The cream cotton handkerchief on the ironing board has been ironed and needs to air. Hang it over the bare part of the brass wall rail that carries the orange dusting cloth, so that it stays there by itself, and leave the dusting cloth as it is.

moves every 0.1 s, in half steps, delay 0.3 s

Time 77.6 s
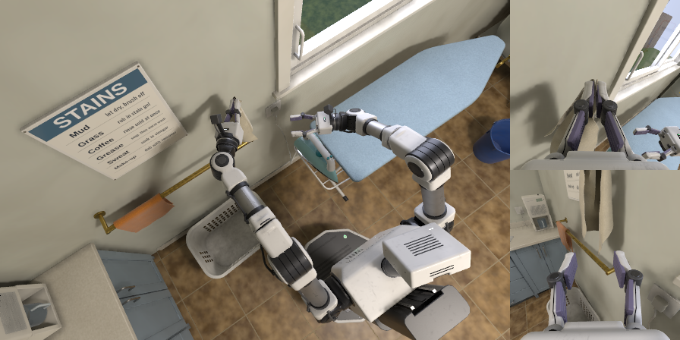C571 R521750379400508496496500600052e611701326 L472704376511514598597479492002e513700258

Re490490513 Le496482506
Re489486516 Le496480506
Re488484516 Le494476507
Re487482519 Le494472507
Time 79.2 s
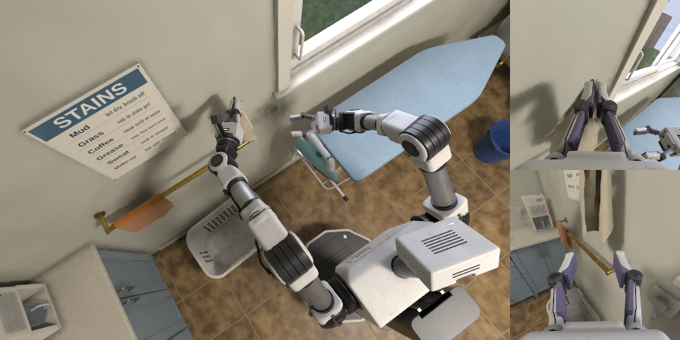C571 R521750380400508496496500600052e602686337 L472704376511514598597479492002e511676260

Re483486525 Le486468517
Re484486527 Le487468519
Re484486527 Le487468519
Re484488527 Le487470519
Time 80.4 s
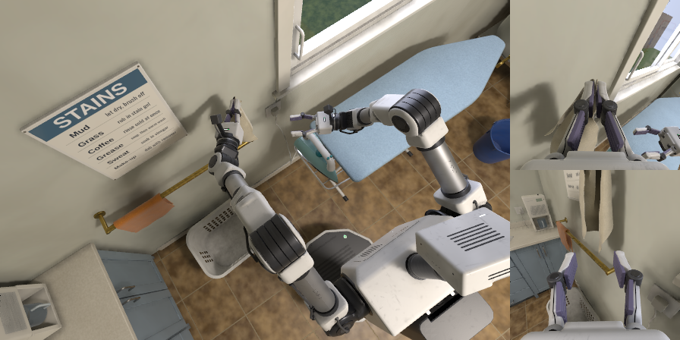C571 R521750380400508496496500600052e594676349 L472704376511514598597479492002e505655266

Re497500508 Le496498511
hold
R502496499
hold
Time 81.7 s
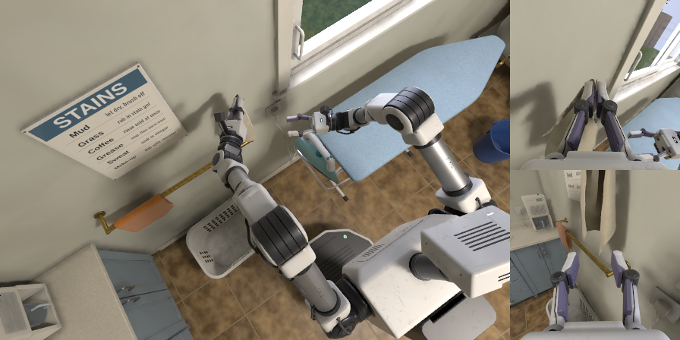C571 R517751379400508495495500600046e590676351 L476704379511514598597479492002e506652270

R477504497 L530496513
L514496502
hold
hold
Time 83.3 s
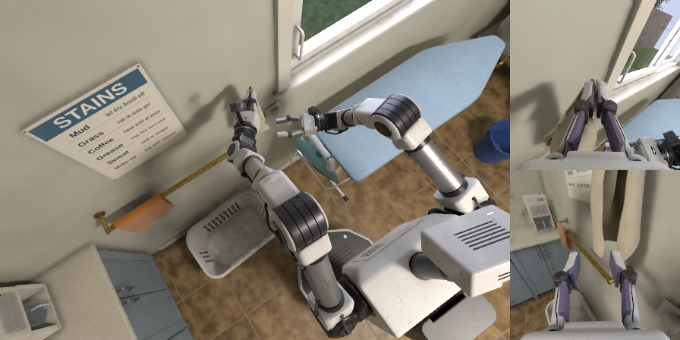C571 R508754380401508493493500600042e584681349 L485704385511514598598480492002e516652277

hold
hold
hold
hold
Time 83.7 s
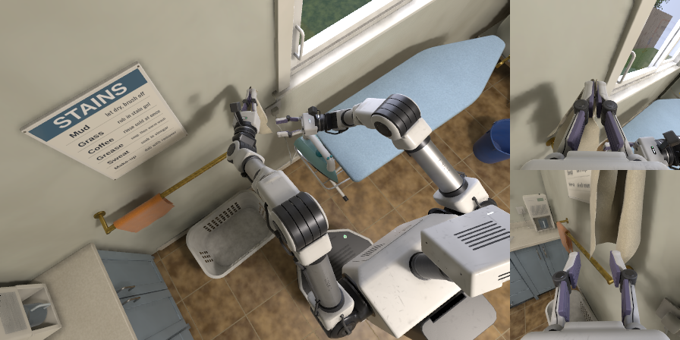C571 R508754380401508493493500600042e584681349 L485704385511514598598480492002e516652277

hold
hold
hold
hold
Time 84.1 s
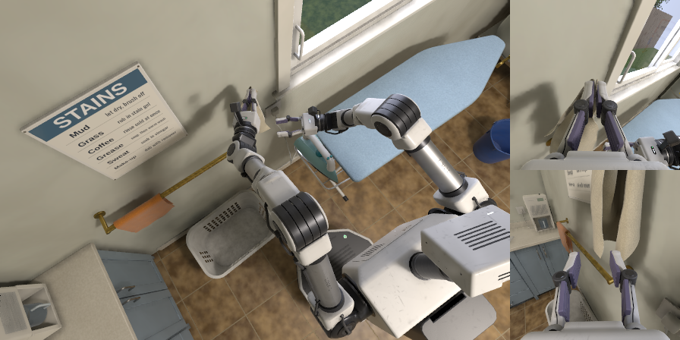C571 R508754380401508493493500600042e584681349 L485704385511514598598480492002e516652277

hold
hold
hold
hold
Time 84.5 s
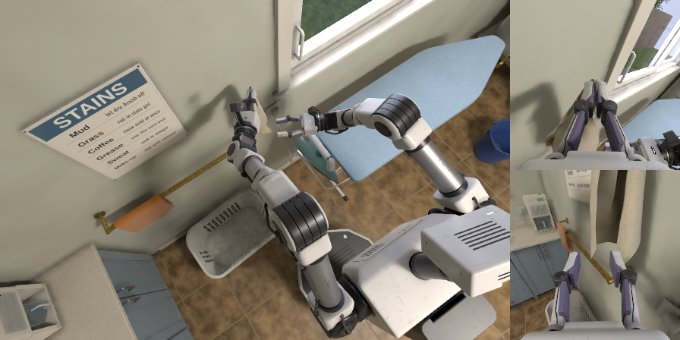C571 R508754380401508493493500600042e584681349 L485704385511514598598480492002e516652277

hold
hold
hold
hold
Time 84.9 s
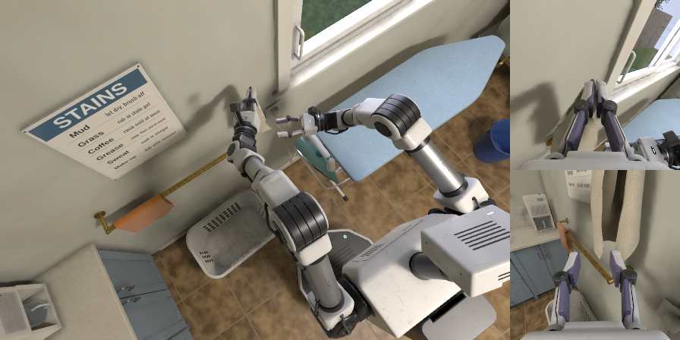C571 R508754380401508493493500600042e584681349 L485704385511514598598480492002e516652277

hold
hold
hold
hold
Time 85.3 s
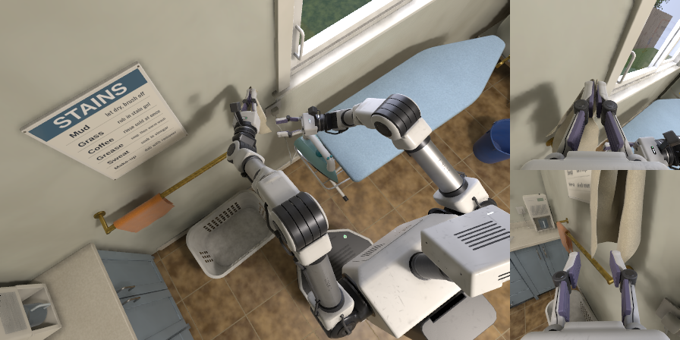C571 R508754380401508493493500600042e584681349 L485704385511514598598480492002e516652277

hold
hold
hold
hold
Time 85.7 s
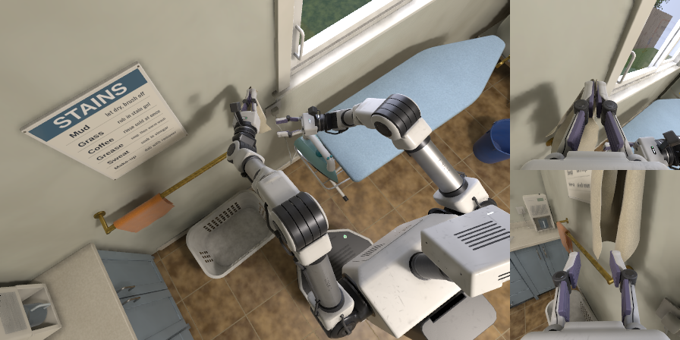C571 R508754380401508493493500600042e584681349 L485704385511514598598480492002e516652277

hold
hold
hold
hold
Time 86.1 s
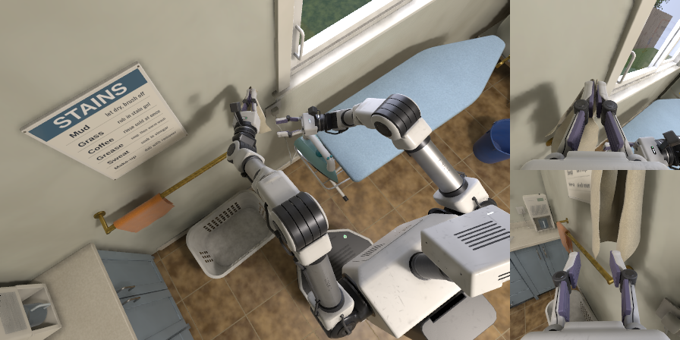C571 R508754380401508493493500600042e584681349 L485704385511514598598480492002e516652277

hold
hold
hold
hold
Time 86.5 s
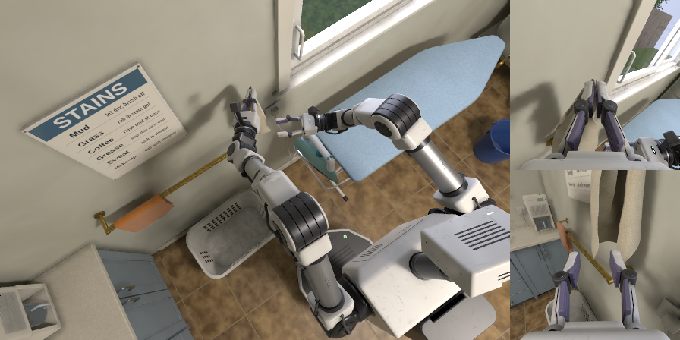C571 R508754380401508493493500600042e584681349 L485704385511514598598480492002e516652277

hold
R484498498
R467498499
R453500499
R451498498
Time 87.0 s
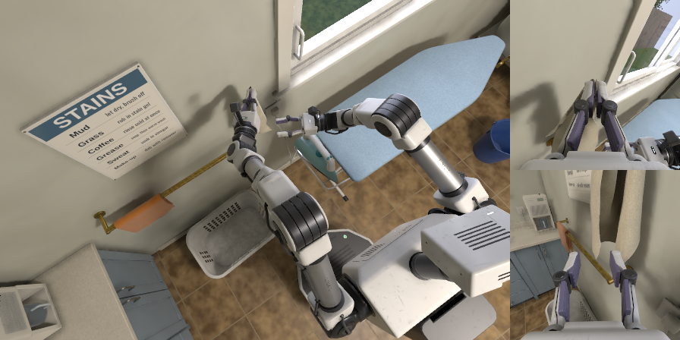C571 R508754380401508493493500600042e584681349 L485704385511514598598480492002e516652277

R451500498
R458498499
R475498498
hold
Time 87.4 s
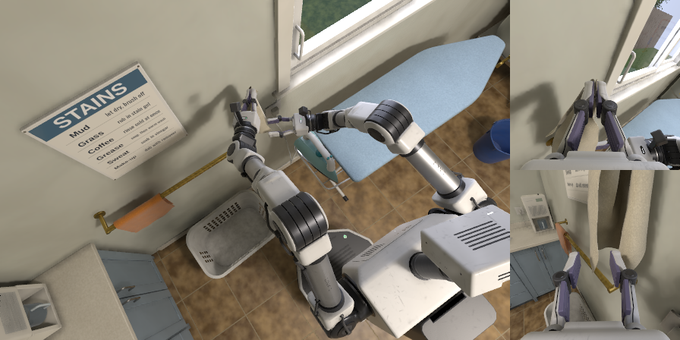C571 R499754380401508493493500600042e580684347 L485704385511514598598480492002e517652277

R502498499
R504498498501500502477
R502498499
hold
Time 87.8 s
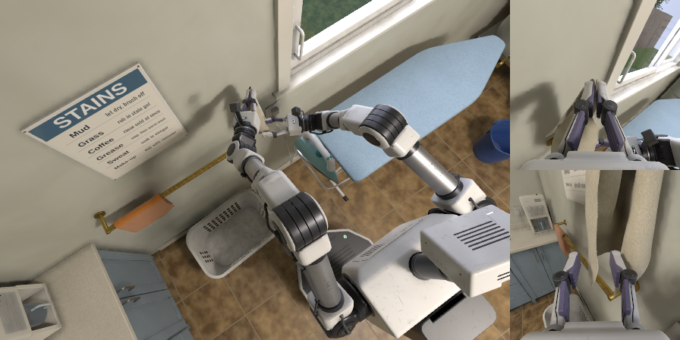C571 R494754380401508493493500600042e577687345 L485704385511514598598480492002e517652277

hold
hold
R504498498500500500481
hold
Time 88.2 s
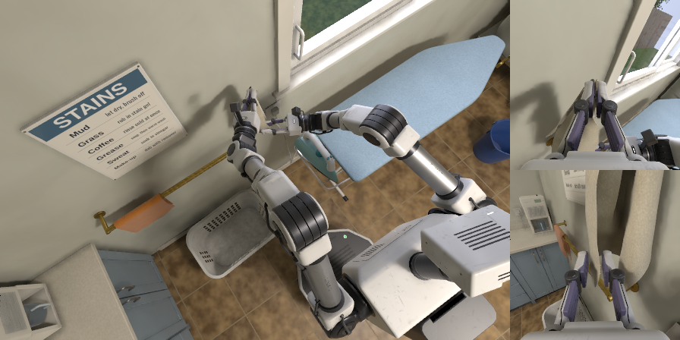C571 R494754380400507493493500600019e577687345 L485704385511514598598480492002e517652277

hold
hold
hold
hold
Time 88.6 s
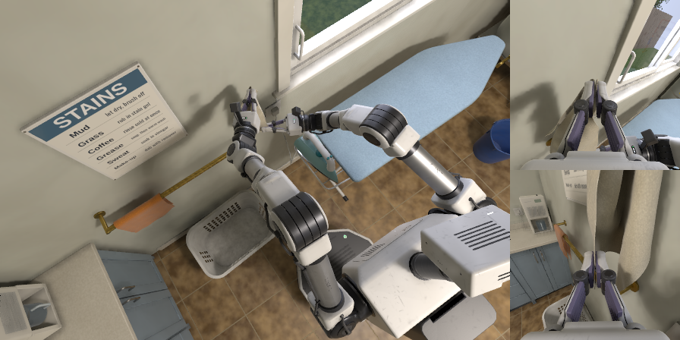C571 R494754380400507493493500600002e577687345 L485704385511514598598480492002e517652277

hold
hold
hold
hold
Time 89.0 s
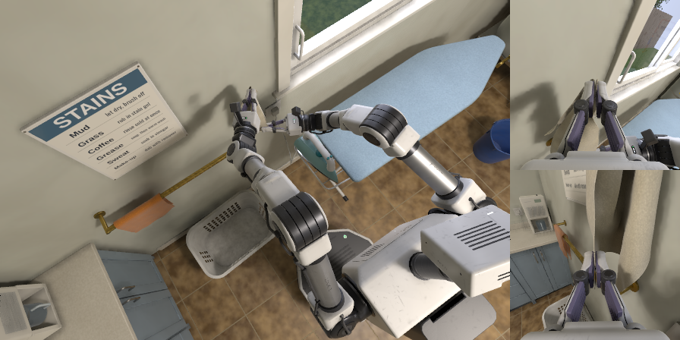C571 R494754380400507493493500600002e577687345 L485704385511514598598480492002e517652277

R496492500499500498500 L488498492499498498500
R490484502500500496500 L472500486500498496500
R483476506500500491500 L452500475500496491500
R476470506501500488500 L438502469500494489500
R471464509502498486500 L426502463499492487500
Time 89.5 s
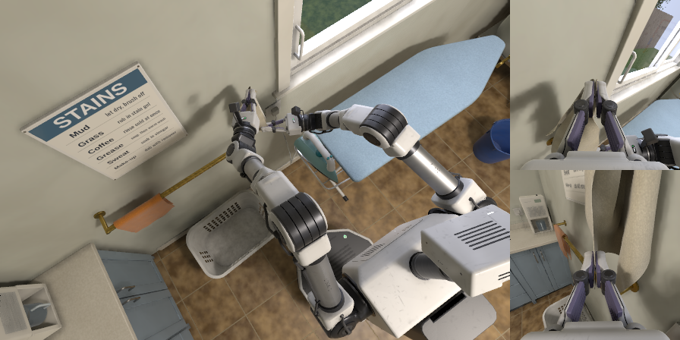C571 R493753381401508493493500600002e577687345 L484704385510514598597479493002e516652276

R467460510502498484500 L422502463499492487500
R465456511501498482500 L420502463498492486500
R464454512501500482500 L418504464500492485500
R462454513501500482500 L418508462500490485500
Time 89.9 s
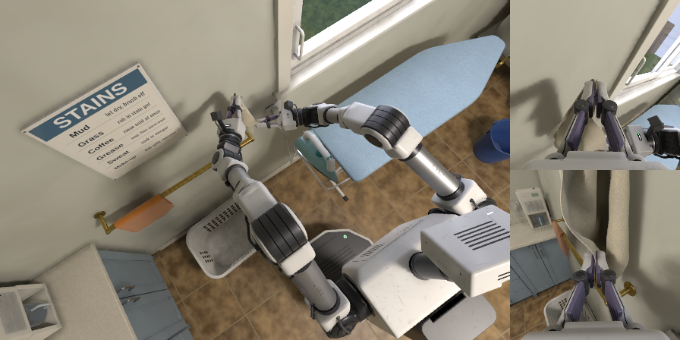C571 R489749382401514492492500600002e577684343 L473705380508514599596473496002e506653271

R462456513501500482500 L420512463499490483500
R462456513501500482500 L423516464498490481500
R462456513502498484500 L421518465500490480500
R462458513502498484500 L424524466499488478500
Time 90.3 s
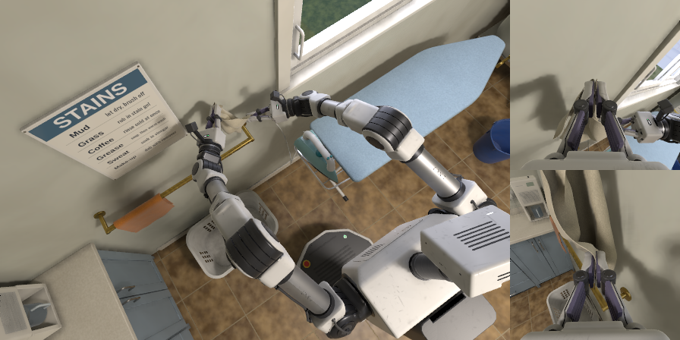C571 R480740385404528491491500600002e577681340 L454706372503514599592462502002e493656263

R464460512502500486500 L426530467500488476500
R467464510502500486500 L431532472501488478500
R473468508501500488500 L438532473502488479500
R480476504500500491500 L450524476501490482500
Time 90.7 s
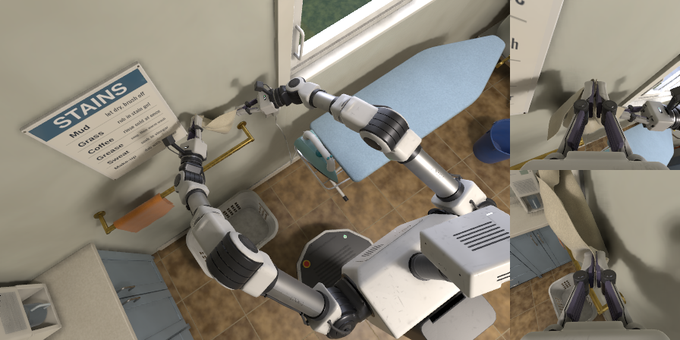C571 R472733387408538490490501599002e576683341 L440710366500514599587451507002e483662258

R488482503500500496500 L463516481501492487500
R499488503 L482508488
R507494501500500500500 L495502494499498498500
hold
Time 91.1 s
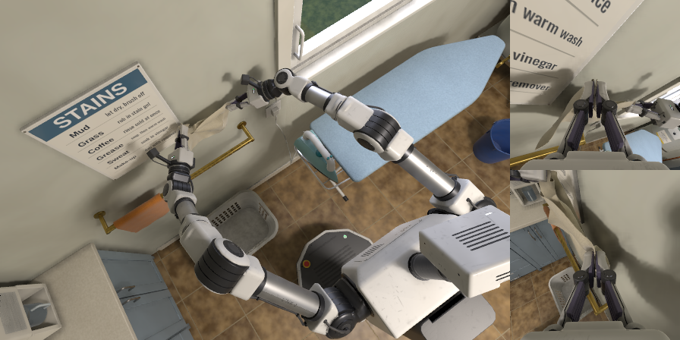C571 R465727389412546491490500599002e574690343 L427716361495514599578439513003e475668255

hold
hold
hold
hold
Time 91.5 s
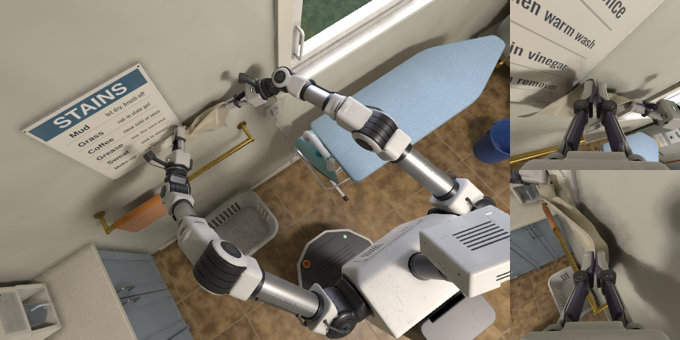C571 R464726389412548491489500599002e574692344 L424718360493514599575436514003e474670254

hold
hold
R510498498
hold
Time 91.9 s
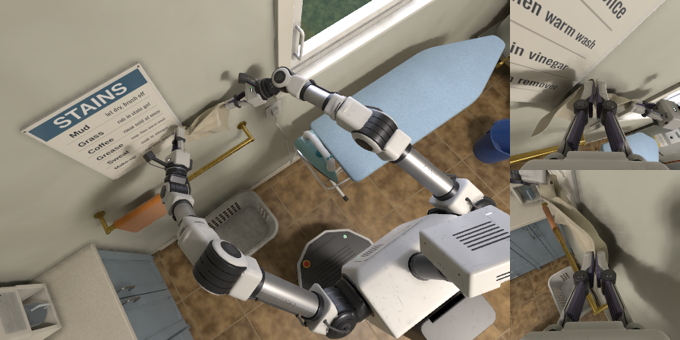C571 R464726389412548491489500599002e574692344 L424718360493514599575436514003e474670254

hold
hold
hold
hold
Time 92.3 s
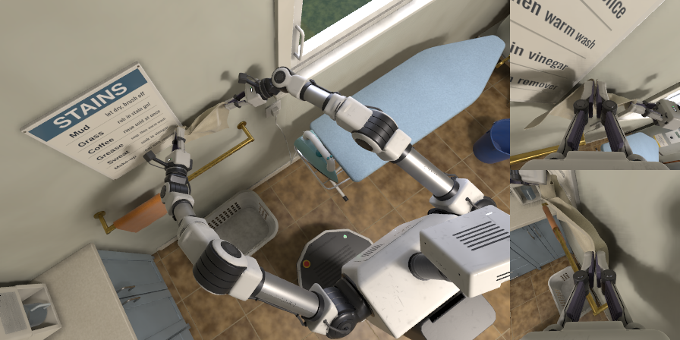C571 R464725389412548491489500599002e574692344 L424718360493514599575436514003e474670254

hold
hold
hold
hold
